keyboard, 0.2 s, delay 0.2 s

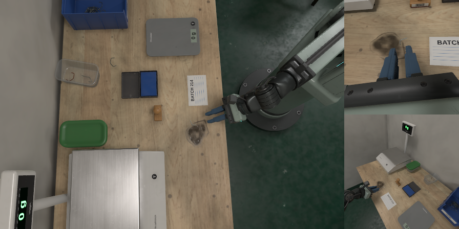R 153 982 202, -77 60 -19, -24 0 97, 18. Camera 1035, 1 98 21, 100 -1 0

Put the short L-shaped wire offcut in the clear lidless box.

> a23 f10 s9 q1
